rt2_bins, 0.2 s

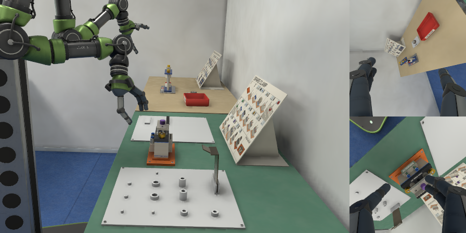R 333 -205 968, 43 2 -90, 66 68 32, 73, tips 0 -46 146, 12 44 147, -12 44 147. L 469 491 1189, 71 50 -50, -41 -28 -87, 126, tips 0 75 145, 12 -74 147, -12 -74 147. Base. Camera 160 -1295 1282, 27 92 -28, 96 -27 4

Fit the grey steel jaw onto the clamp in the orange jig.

0 143 111 130 151 118 78 107 128 128 128 128 128 128 128 128 128 128 128 128 128 128 128 0 128 128 128 128 128 128 128 128 128 128 128 128
